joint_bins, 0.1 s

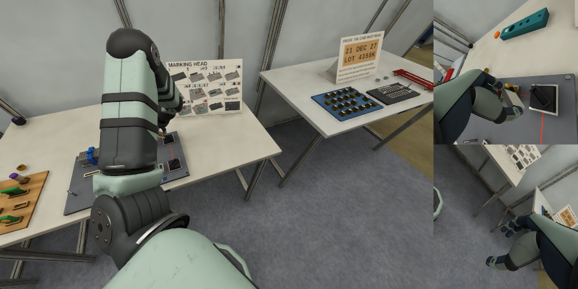R joints 149 36 -66 97 -69 -42 -80, 322 -484 183, 0 0 -100, 58 82 0, 51, tips 12 8 104, 20 71 105, 5 71 105, -8 34 56. L joints 138 32 -26 106 37 -6 59, 323 584 96, 1 -1 -100, 32 -95 1, 19, tips 14 -17 104, 13 -60 105, 6 -37 53, -8 -36 47. Torso joints 777. Base. Head 40 52. Camera 111 49 653, 47 40 -78, 64 -76 0

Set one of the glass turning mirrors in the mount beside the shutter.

128 128 128 128 128 128 128 162 128 128 128 128 128 128 128 128 128 128 128 128 122 129 131 121 126 127 126 14 128 128 128 128 128 128 128 128 128 128 128 128 128 128 128 128 128 128
